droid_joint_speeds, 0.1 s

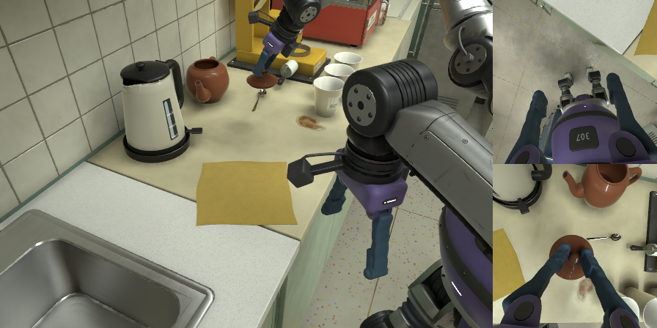R joints 28 123 -44 112 86 -53 -117, 347 -659 182, 30 -39 -87, -79 -61 0, 18. L joints 99 4 -80 84 -82 101 -99, 443 -40 224, 0 0 -100, 0 -100 0, 100. Torso joints 226. Camera 687 244 623, -25 -74 -62, -95 31 0

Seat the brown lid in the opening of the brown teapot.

[-0.23, -0.45, 0.31, -0.91, 0.18, -0.22, -0.57, 1.00, 0.00, 0.00, 0.00, -0.01, 0.00, 0.00, -0.01, 0.00, 0.000]
